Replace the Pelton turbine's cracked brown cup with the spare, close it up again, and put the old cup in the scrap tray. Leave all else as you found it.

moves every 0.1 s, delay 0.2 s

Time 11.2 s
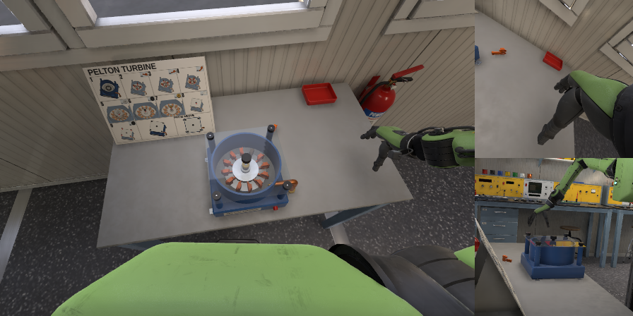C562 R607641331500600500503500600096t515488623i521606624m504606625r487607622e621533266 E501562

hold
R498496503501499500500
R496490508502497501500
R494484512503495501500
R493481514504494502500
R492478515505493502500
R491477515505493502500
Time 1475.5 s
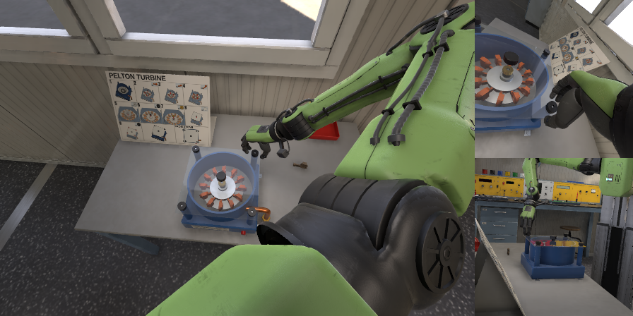C557 R515645348500600501412500547040t515519624i524574625m506574625r490540566e584540327 E463557

R501499501498483500500
R500498501500483499500
R500498500501483498500
R500498499502483498500
R500499499502484498500
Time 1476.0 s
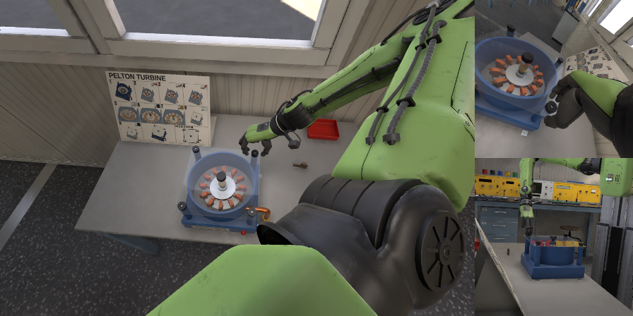C557 R515644348501600500401501517040t515519624i524574625m506574625r490540566e579537330 E463557

R499499499503484497500
R499499499503484497500
R499500499502484497500
R500500499501485497500
R499500500501486497500
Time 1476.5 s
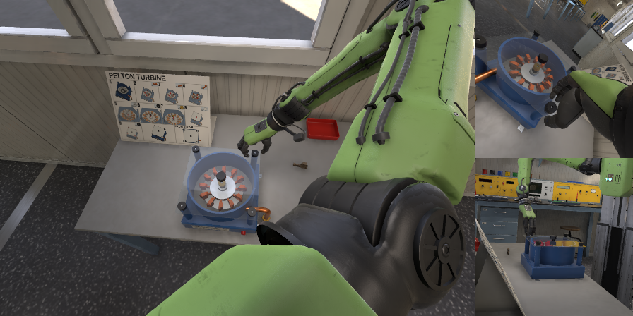C557 R516644348505600505401505487040t515519624i524574625m506574625r490540566e571532334 E463557

R499500499501486497500
R499499500501487498500
R500499500501487498500
R500499499500490498500
hold
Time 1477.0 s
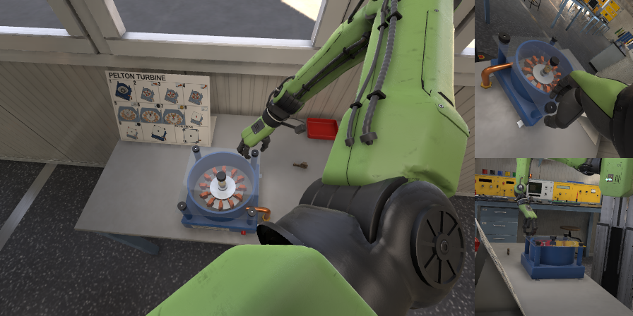C557 R516644348507599509408510463040t515519624i524574625m506574625r490540566e563529338 E463557

hold
R500500500
Rt500505500i500495500m500495500
hold
Ri500495500
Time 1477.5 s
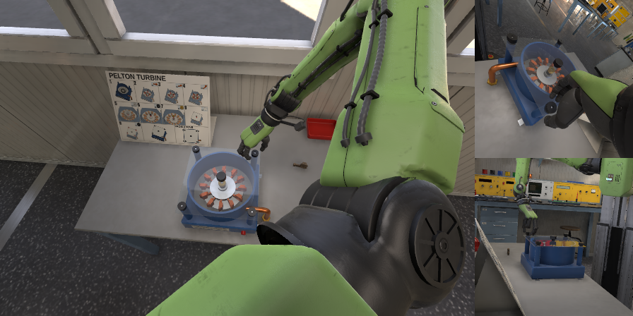C557 R516644348508599509409511459038t515520624i524573625m506573625r490540566e560529339 E463557

Rt500504500i500495500m500495500
Ri500495500
Rt500504500i500494500m500495500
Rt500504500i500494500m500495500
Rt500504500i500494500m500495500
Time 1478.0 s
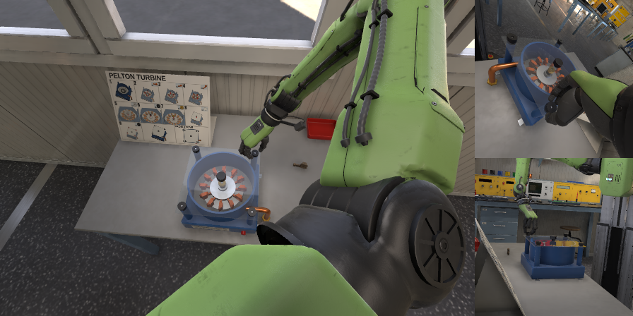C557 R516644348508599509409511459024t515526624i524565626m506566625r490540566e561529339 E463557

Rt500504500i499500499m500495500
Rt500507498i499495498m500498498
Rt501515496i498491497m500495497r500500497
Rm500494497
R500500500500503501500t501513496r500500497
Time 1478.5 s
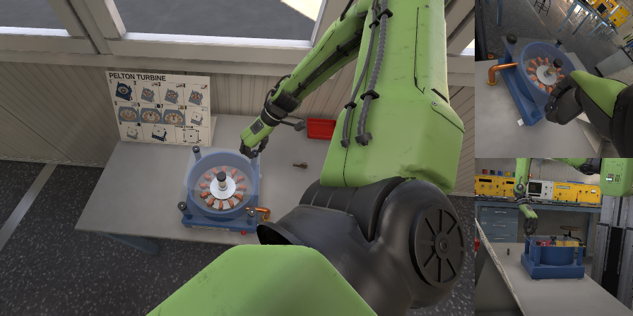C557 R516644348508599509409511459018t515529624i524562625m506563625r490540565e561529339 E463557

R500501500500507501500t501514496i498490497m500493498r500500497
R501501501500511502500
R501501501500513502500r500500497
R501501501499514502500t503516495m500492497r500500497
R501501501498515503500t503518494i498489496m500491496
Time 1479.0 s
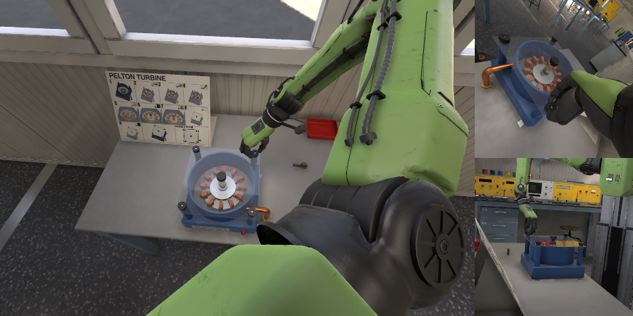C557 R516644348507599508404509473018t514530624i524562626m506563625r490540560e566530337 E463557

R501501501498515503500t504520493i498488496m499490495r500501498
R501501501498515503500r500501498
R500501501498516503500
R500501501498516503500t503519494m500490496r499501499
R500502501498516503500
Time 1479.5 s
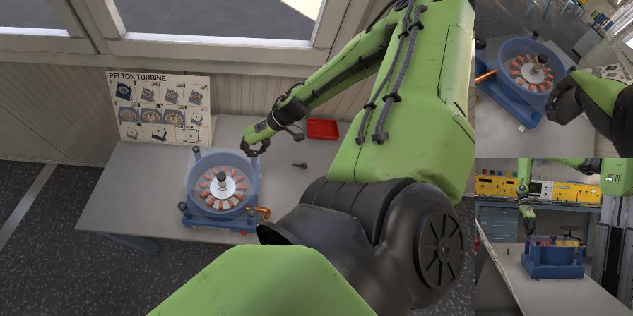C557 R516644348503600502400503500017t515530624i524562626m505562625r490541557e574534333 E463557

R500502501498517503500
R500502501498517502500
R501503500499517501500
R501503500501517500500
R501502500502518499500
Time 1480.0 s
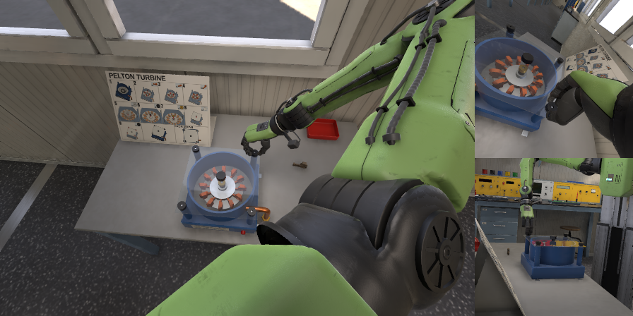C557 R515645348500600499405500530017t515530624i524561625m506561624r489542556e581538330 E463557

R501502500502518499500m500493497r500501499
R501501500500517500500
R501500501498517500500
R501500501497517500500
R501500501496517499500
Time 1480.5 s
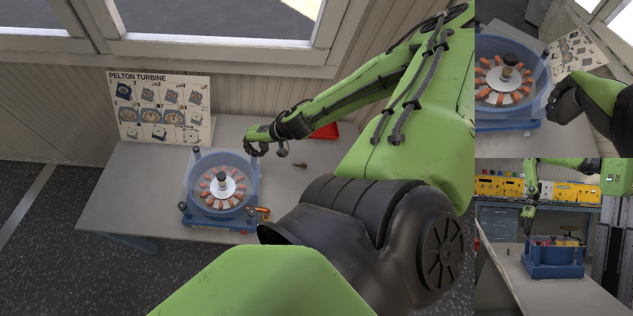C557 R515644349500600500419500559017t515530624i524561625m506562624r489543555e583540328 E463557

R500500501497517498500
R500500501498516498500
R500500500499516498500t503517495i498490497m500493498
R500500500499516497500t503520494i498489497
R499501500500515498500t502514496i498491497m500495498
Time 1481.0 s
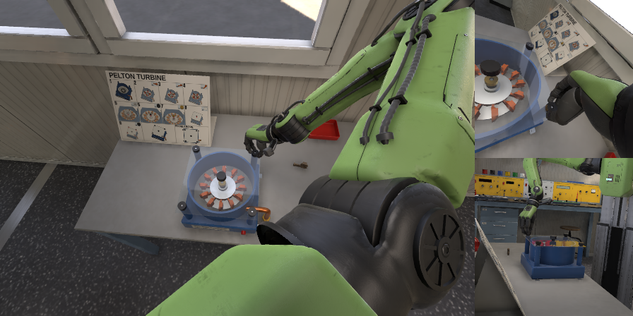C557 R515644349501600495438505578017t515530624i524561625m506562624r489543555e577536332 E463557

R499501500502514499500
R500501500503514500500i498492497
R500500499503513501500t502517495i498491497m500494498
R500501499503513502500
R500501499502510502500
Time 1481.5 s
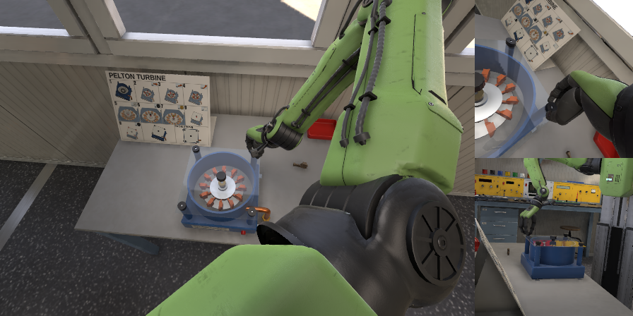C557 R515644349502600497461503592018t515529624i524561625m506562624r489543555e562532339 E463557

Rt503515495i498492497m500495498
R500501500t503516495
Rt504518494i498490497m500493497
Rt503515496i499491498m500494498
Rt503517495i498490497m500493497
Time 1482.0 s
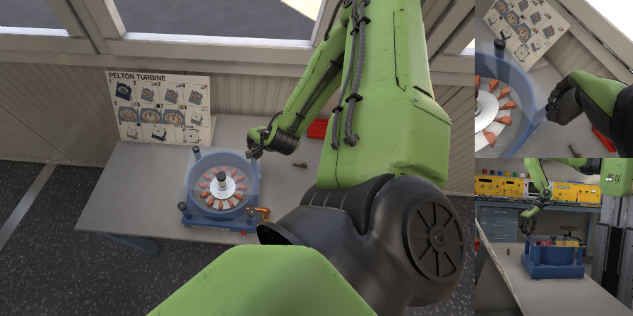C557 R515644349499600499472501596017t515530624i524561626m506562625r489543555e555531341 E463557

Rt503520494i498489496m500492497
Rt504521493m500491497
Ri498489496
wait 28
Rt503513497i499493498m500495498
Rt500502500i500499500m500499500
Rt500499500i500501500m500501500
Rt500498500i500503500m500503500
Rt500497500i500504500m500504500
Rt500494500i500509500m500507500r500499502
Rt500492500i499510500m500510500r500499505
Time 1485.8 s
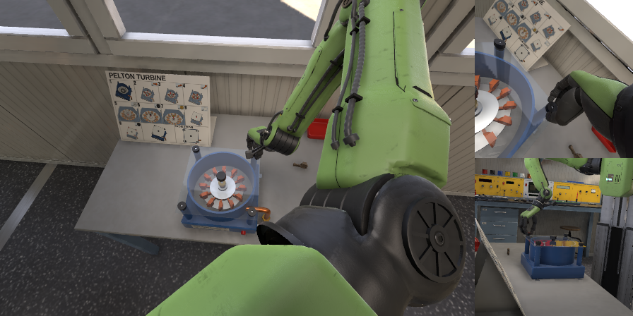C557 R515644349500600499472501596023t515527624i525564626m506565625r489543555e555531341 E463557

Rt500494500m500507500
Rr500499505
Rr501499505
R500500500500498499500r501499505
R500499500499494498500r500499503
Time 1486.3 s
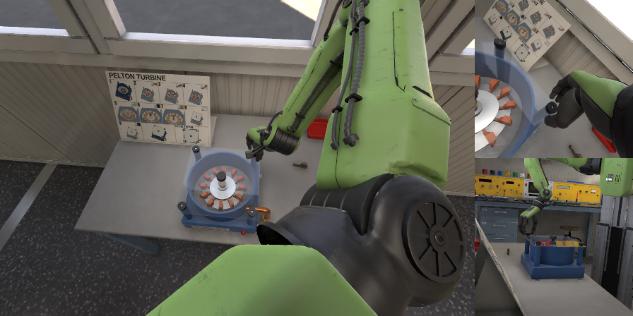C557 R515644349500600499472501596040t515519624i524574626m506574625r490541562e555531341 E463557

R500499501498490498500r500499502
R500500501497487499500
R500500500497486499500
R500499500497486500500
R500499500498485501500
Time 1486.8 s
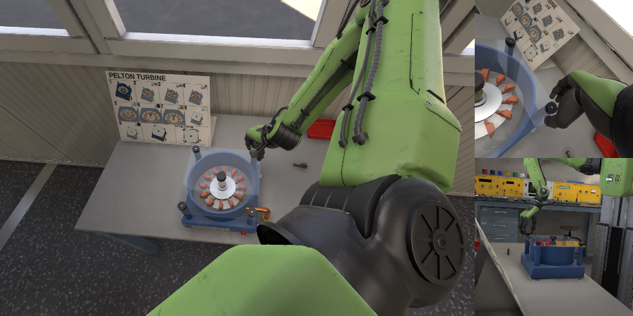C557 R515644349503600496457505590040t515519624i524574626m506574625r490540566e561531339 E463557

R500499500499485502500
R500500500501484503500
R500500500502484503500
R500501499503484503500
R500500499503483502500
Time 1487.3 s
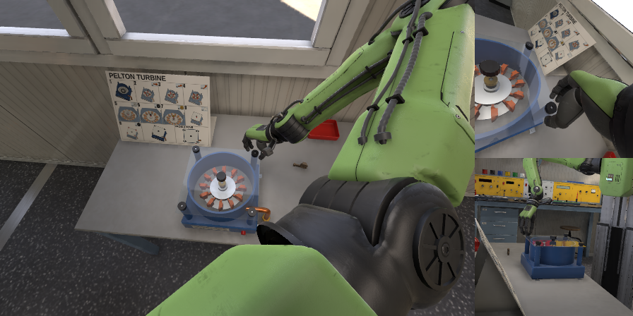C557 R515644349501600496432504573040t515519624i524574626m506574625r490540566e578537331 E463557

R500501499504483500500
R500502499503483499500
R499502500501483500500
R499501501499483501500
R500500501498483501500
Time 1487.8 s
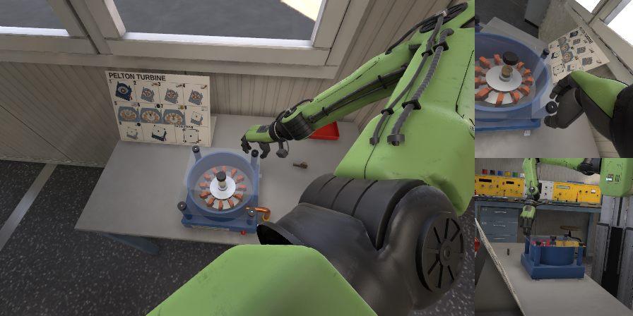C557 R515645348501600501412500548040t515519624i524574626m506574625r490540566e583540328 E463557

R501499500498483501500
R501498500499483500500
R500498499501483498500
R500498499502483497500
R500499499503483497500
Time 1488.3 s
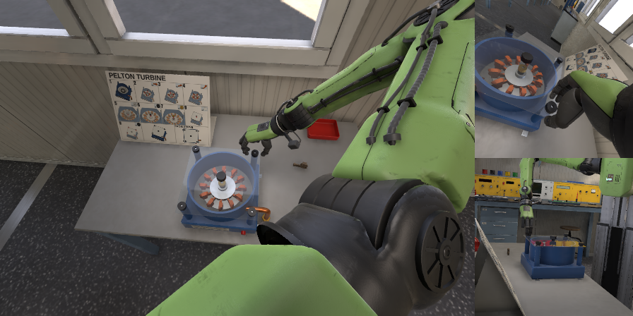C557 R515644348500600500402500518040t515519624i524574626m506574625r490540566e579537330 E463557

R500499499503484497500
R499499499502484497500
R499499499502484497500
R499500500502485497500
R499500500501486497500
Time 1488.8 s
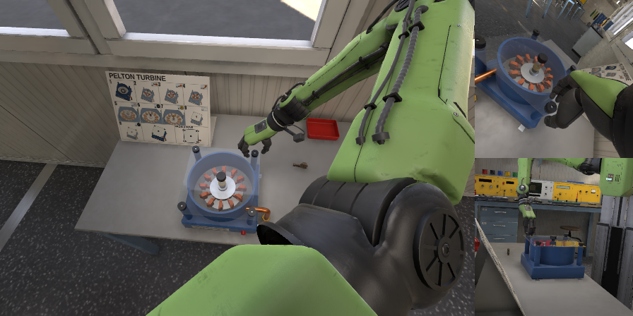C557 R516644348505600505401506488040t515519624i524574626m506574625r490540566e571532335 E463557

R500500500501486498500
R499500500501486498500
R499499500500487498500
R499499499500490498500
R500500499500495499500
